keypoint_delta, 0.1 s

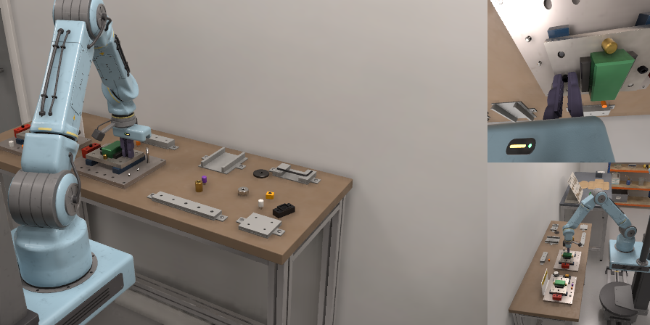R -338 687 1493, 0 100 0, -90 0 43, 8. Base. Camera 743, 0 43 90, 100 0 0

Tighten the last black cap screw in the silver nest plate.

R500501501487500497513500504 B500500500
